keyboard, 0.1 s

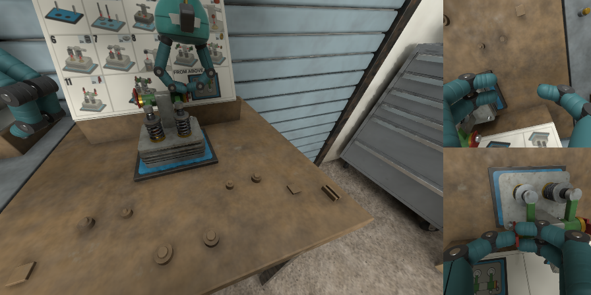R -77 112 319, -11 99 -7, -94 -13 -31, 0, tips 0 -9 129, 12 6 131, -12 7 130. L -253 99 151, 0 100 0, -100 0 4, 47, tips 0 33 130, 12 -31 130, -12 -31 130. Base. Head -17 40. Camera 251, 0 64 77, 100 0 0

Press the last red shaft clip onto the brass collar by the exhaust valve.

R> thumb 0 -3 1 index 0 3 2 middle 0 3 1
